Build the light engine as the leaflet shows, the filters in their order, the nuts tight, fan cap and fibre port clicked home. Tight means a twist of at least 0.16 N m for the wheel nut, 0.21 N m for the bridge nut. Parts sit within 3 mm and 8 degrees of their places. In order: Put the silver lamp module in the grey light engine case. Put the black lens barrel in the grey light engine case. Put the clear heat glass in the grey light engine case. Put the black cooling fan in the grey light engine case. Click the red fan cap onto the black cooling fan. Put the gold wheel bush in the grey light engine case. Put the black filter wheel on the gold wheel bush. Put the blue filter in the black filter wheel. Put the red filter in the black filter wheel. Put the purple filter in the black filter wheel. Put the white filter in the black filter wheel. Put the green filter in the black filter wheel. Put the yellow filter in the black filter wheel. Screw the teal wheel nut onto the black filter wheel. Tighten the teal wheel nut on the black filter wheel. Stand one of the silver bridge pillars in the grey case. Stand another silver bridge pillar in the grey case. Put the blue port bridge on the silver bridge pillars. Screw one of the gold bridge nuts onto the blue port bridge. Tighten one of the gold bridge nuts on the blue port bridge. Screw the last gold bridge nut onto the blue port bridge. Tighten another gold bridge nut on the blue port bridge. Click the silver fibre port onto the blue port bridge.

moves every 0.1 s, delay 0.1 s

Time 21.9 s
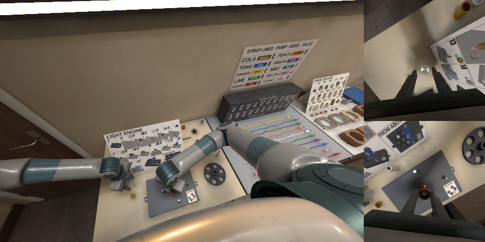C550 R489682287501600500592499460039e558620335 L427693296500600500507500600050e357584272

hold
hold
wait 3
R503499500 L502498500
hold
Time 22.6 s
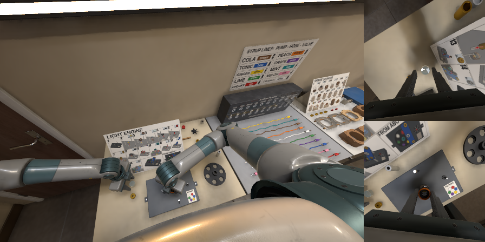C550 R489683287500600500592500460039e559620334 L427693296500600500507500600050e357584272

hold
L502499500
hold
hold
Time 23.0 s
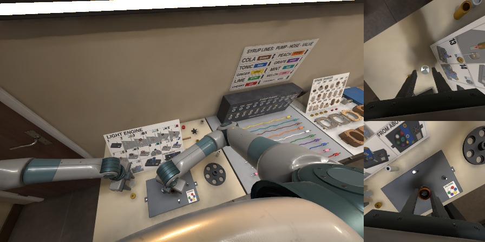C550 R489683287500600499592500460039e559620334 L427693296500600500507500600050e357584272

hold
R501502500 L501505499
R500505501 L502510500
R500507501 L502514500
R501508501 L502514501
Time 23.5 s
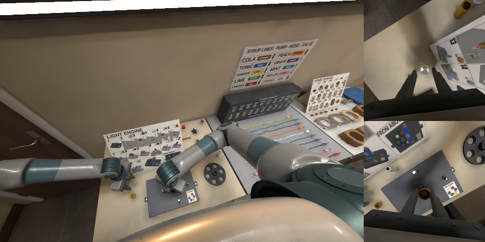C550 R489684287500600500592499460039e559620334 L427694296500600500506500600050e357585272

R501508500 L502511500
R501507499 L501507501
hold
hold
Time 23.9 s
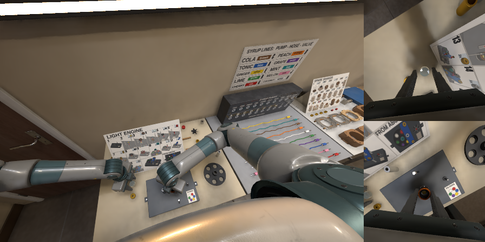C549 R489685288500600500592500460039e560620334 L427698297500600500506500600050e359588273

hold
L501500500500500500474
hold
L501499499
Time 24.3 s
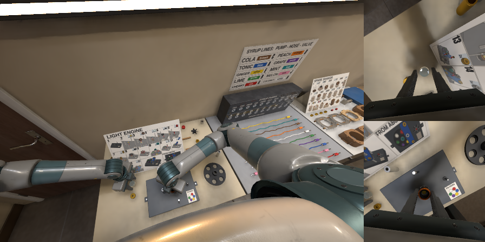C549 R489685288500600500592500460039e560620334 L427699297500600500507500600033e359588273

hold
hold
L500499499500500500493
hold
hold
L501499500
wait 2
R501503500
R501500500
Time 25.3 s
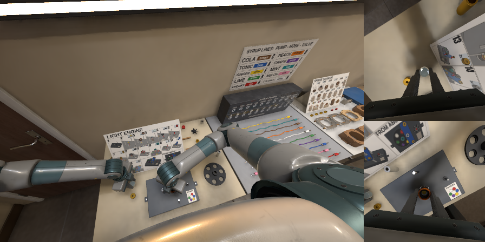C549 R489685288500600500592500460039e560620334 L427699297500600500507500600029e359588273

R501497500
R501494500
hold
hold
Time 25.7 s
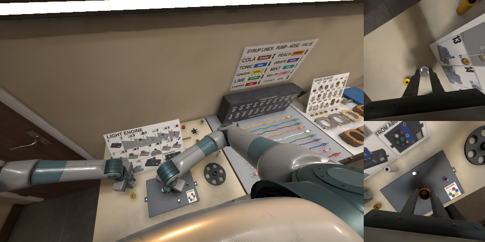C550 R489685288500600499592499460039e560620334 L427699297500600500507500600029e359588272

R501500499
R501503499
R501506499
R501506500
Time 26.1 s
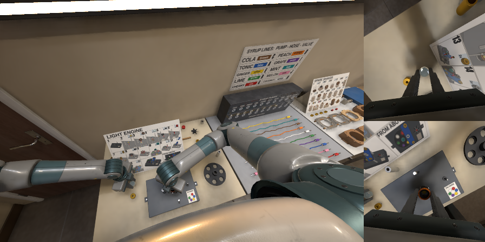C550 R489684288500600500592500460039e559620334 L427699297500600500507500600029e359588272

R501506500
R500505499
hold
hold
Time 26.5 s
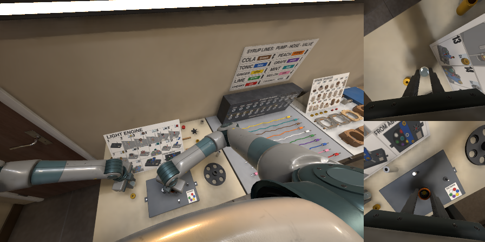C550 R489686288500600499592499460039e560620334 L427699297500600500507500600029e359588272

hold
R501501500501500500514
R501501500500500500507
R501499500 L501498499
